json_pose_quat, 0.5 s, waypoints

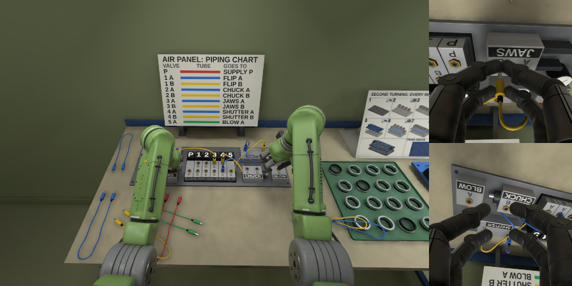R 571 -205 166, 27 7 -96, -26 97 0, 21, tips 18 -18 147, 18 18 147, -18 18 147, -18 -19 147. L 617 169 90, 37 4 -93, -2 100 4, 0, tips 18 7 146, 18 -6 146, -18 -12 147, -18 12 147. Base. Head 0 46. Camera 115 0 740, 70 0 -72, 0 -100 0
{"right": {"position": [0.571, -0.205, 0.166], "rotation": [0.139, -0.130, 0.982, 0.018], "gripper": 0.021, "thumb": [0.018, -0.018, 0.147], "index": [0.018, 0.018, 0.147], "middle": [-0.018, 0.018, 0.147], "ring": [-0.018, -0.019, 0.147]}, "left": {"position": [0.617, 0.169, 0.090], "rotation": [0.187, -0.004, 0.982, 0.020], "gripper": 0.000, "thumb": [0.018, 0.007, 0.146], "index": [0.018, -0.006, 0.146], "middle": [-0.018, -0.012, 0.147], "ring": [-0.018, 0.012, 0.147]}, "base": [0.000, 0.000, 0.000], "head": [0.000, 0.798]}

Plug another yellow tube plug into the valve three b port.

{"right": {"position": [0.571, -0.206, 0.167], "rotation": [0.140, -0.124, 0.982, 0.016], "thumb": [0.018, -0.019, 0.147], "index": [0.018, 0.019, 0.147]}, "left": {"position": [0.619, 0.169, 0.078], "rotation": [0.188, -0.004, 0.982, 0.020], "thumb": [0.018, 0.004, 0.145], "index": [0.018, -0.001, 0.144], "middle": [-0.018, -0.004, 0.144], "ring": [-0.018, 0.002, 0.143]}, "base": [0.001, 0.000, 0.000]}
